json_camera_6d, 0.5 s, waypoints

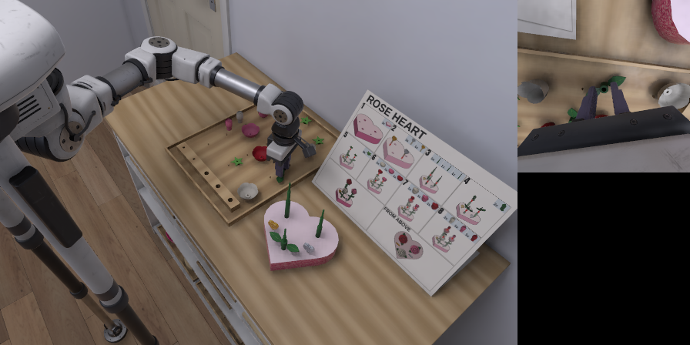R 69 -11 1092, 0 65 76, -54 64 -55, 26. Base. Camera 858, 0 -65 -76
{"arm": {"position": [0.069, -0.011, 1.092], "rotation": [0.844, 0.407, -0.348, -0.536, 0.641, -0.550], "gripper": 0.026}, "base": [0.000, 0.000, 0.000]}

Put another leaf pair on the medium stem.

{"arm": {"position": [0.068, -0.009, 1.094], "rotation": [0.845, 0.410, -0.344, -0.535, 0.646, -0.545], "gripper": 0.000}, "base": [0.000, 0.000, 0.000]}
